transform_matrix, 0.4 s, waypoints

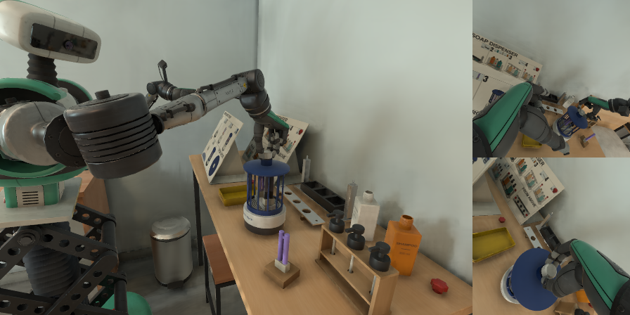R 582 -260 236, -1 -1 -100, 95 31 -1, 22, tips 17 28 124, 24 66 125, 6 65 125, -10 40 61, -21 39 56. L 487 50 351, 5 -93 -37, -100 -5 -2, 72, tips 15 12 123, 15 -106 124, 6 -44 74, -10 -40 67, -21 -39 60. Camera 211 -812 442, 42 85 -31, 90 -44 0
right matrix: -0.312 0.950 -0.013 0.582 0.950 0.312 -0.006 -0.260 -0.002 -0.014 -1.000 0.236; gripper: 0.022; thumb: 0.017 0.028 0.124; index: 0.024 0.066 0.125; middle: 0.006 0.065 0.125; ring: -0.010 0.040 0.061; little: -0.021 0.039 0.056
left matrix: 0.002 -0.999 0.049 0.487 -0.366 -0.046 -0.930 0.050 0.931 -0.016 -0.365 0.351; gripper: 0.072; thumb: 0.015 0.012 0.123; index: 0.015 -0.106 0.124; middle: 0.006 -0.044 0.074; ring: -0.010 -0.040 0.067; little: -0.021 -0.039 0.060

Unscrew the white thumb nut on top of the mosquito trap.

right matrix: -0.936 0.351 -0.009 0.582 0.351 0.937 -0.001 -0.260 0.008 -0.004 -1.000 0.234; gripper: 0.007; thumb: 0.016 0.041 0.120; index: 0.023 0.059 0.123; middle: 0.006 0.060 0.122; ring: -0.010 0.041 0.056; little: -0.021 0.040 0.052
left matrix: 0.002 -0.999 0.049 0.487 -0.365 -0.046 -0.930 0.051 0.931 -0.016 -0.365 0.351; middle: 0.006 -0.043 0.075; little: -0.021 -0.039 0.061
